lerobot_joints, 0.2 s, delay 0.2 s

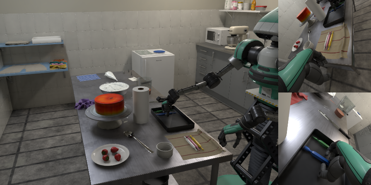R joints 43 20 -34 56 -1 -97 105, 553 -346 842, 0 0 -100, -4 -100 0, 14, tips 18 26 107, 18 68 108, 6 44 74, -10 40 66, -21 39 59. L joints 17 46 -14 101 70 -71 -37, 468 256 938, 1 0 -100, -60 80 0, 30, tips 15 -24 124, 21 -69 125, 4 -69 125, -13 -70 122, -27 -72 109. Torso joints 355. Base. Camera 1200 1125 1594, -28 -90 -34, -95 30 -1
{"right_j1.pos": 42.9, "right_j2.pos": 19.5, "right_j3.pos": -33.6, "right_j4.pos": 55.5, "right_j5.pos": -0.6, "right_j6.pos": -96.6, "right_j7.pos": 105.3, "right_grip.pos": 15, "right_thumb_x.pos": 17.7, "right_thumb_y.pos": 26.5, "right_thumb_z.pos": 106.5, "right_index_x.pos": 17.5, "right_index_y.pos": 67.7, "right_index_z.pos": 107.6, "right_middle_x.pos": 6.4, "right_middle_y.pos": 43.8, "right_middle_z.pos": 74.0, "right_ring_x.pos": -10.1, "right_ring_y.pos": 40.3, "right_ring_z.pos": 65.8, "right_little_x.pos": -21.5, "right_little_y.pos": 38.6, "right_little_z.pos": 59.4, "left_j1.pos": 16.6, "left_j2.pos": 46.2, "left_j3.pos": -14.0, "left_j4.pos": 101.0, "left_j5.pos": 70.2, "left_j6.pos": -71.2, "left_j7.pos": -36.5, "left_grip.pos": 31, "left_thumb_x.pos": 15.1, "left_thumb_y.pos": -24.1, "left_thumb_z.pos": 124.4, "left_index_x.pos": 21.1, "left_index_y.pos": -69.1, "left_index_z.pos": 125.1, "left_middle_x.pos": 4.0, "left_middle_y.pos": -69.3, "left_middle_z.pos": 125.2, "left_ring_x.pos": -12.5, "left_ring_y.pos": -69.6, "left_ring_z.pos": 121.9, "left_little_x.pos": -27.5, "left_little_y.pos": -72.1, "left_little_z.pos": 108.9, "t1.pos": 354.7, "forward.pos": 0.0, "left.pos": 0.0, "turn_left.pos": 0.0}

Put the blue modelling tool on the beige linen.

{"right_j1.pos": 43.0, "right_j2.pos": 19.2, "right_j3.pos": -33.7, "right_j4.pos": 54.7, "right_j5.pos": -0.7, "right_j6.pos": -96.0, "right_j7.pos": 105.5, "right_grip.pos": 15, "right_thumb_x.pos": 17.6, "right_thumb_y.pos": 26.3, "right_thumb_z.pos": 106.5, "right_index_x.pos": 17.5, "right_index_y.pos": 67.7, "right_index_z.pos": 107.5, "right_middle_x.pos": 6.4, "right_middle_y.pos": 43.8, "right_middle_z.pos": 74.1, "right_ring_x.pos": -10.2, "right_ring_y.pos": 40.2, "right_ring_z.pos": 65.8, "right_little_x.pos": -21.2, "right_little_y.pos": 38.7, "right_little_z.pos": 59.5, "left_j1.pos": 16.6, "left_j2.pos": 46.2, "left_j3.pos": -14.0, "left_j4.pos": 101.0, "left_j5.pos": 70.2, "left_j6.pos": -71.2, "left_j7.pos": -36.5, "left_grip.pos": 31, "left_thumb_x.pos": 15.1, "left_thumb_y.pos": -24.2, "left_thumb_z.pos": 124.4, "left_index_x.pos": 21.1, "left_index_y.pos": -69.0, "left_index_z.pos": 125.1, "left_middle_x.pos": 4.0, "left_middle_y.pos": -70.0, "left_middle_z.pos": 125.3, "left_ring_x.pos": -12.7, "left_ring_y.pos": -70.3, "left_ring_z.pos": 122.0, "left_little_x.pos": -27.4, "left_little_y.pos": -72.1, "left_little_z.pos": 108.9, "t1.pos": 354.7, "forward.pos": 0.0, "left.pos": 0.1, "turn_left.pos": 0.0}
